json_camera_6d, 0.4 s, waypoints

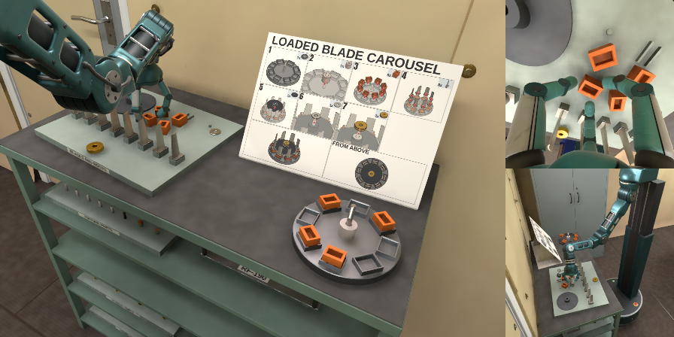R -276 -143 975, -4 80 59, 78 39 -48, 46, tips 0 -31 152, 27 16 152, -28 16 152. Base. Camera 523, 4 -80 -59
{"arm": {"position": [-0.276, -0.143, 0.975], "rotation": [0.619, -0.447, 0.646, 0.785, 0.393, -0.480], "gripper": 0.046, "thumb": [0.000, -0.031, 0.152], "index": [0.027, 0.016, 0.152], "middle": [-0.028, 0.016, 0.152]}, "base": [0.000, 0.000, 0.000]}

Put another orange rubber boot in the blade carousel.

{"arm": {"position": [-0.276, -0.142, 0.976], "rotation": [0.619, -0.448, 0.646, 0.785, 0.394, -0.479], "gripper": 0.042, "thumb": [0.000, -0.027, 0.152], "index": [0.024, 0.014, 0.152], "middle": [-0.026, 0.014, 0.152]}, "base": [0.000, 0.000, 0.000]}
